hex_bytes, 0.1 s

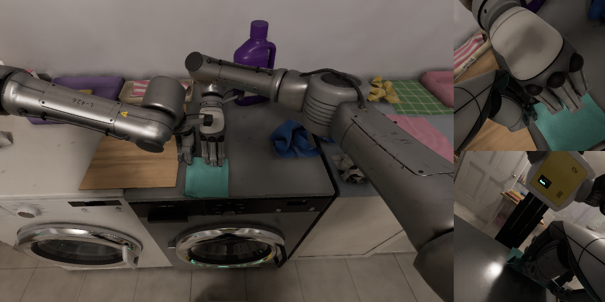R -27 495 392, 0 94 -35, 0 -35 -94, 0, tips 18 46 133, 25 61 135, 7 60 135, -11 55 131. L -108 494 393, 0 94 -34, 0 -34 -94, 0, tips 18 -47 133, 26 -62 136, 6 -59 135, -11 -55 131. Base. Head 0 49. Camera 549, 0 76 65, 100 0 0

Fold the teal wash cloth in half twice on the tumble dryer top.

7FB8037FC800800800FFF800800800800800800800800800800800800800800800800800800FFF80080080080080080080080080080080080088D800800800800
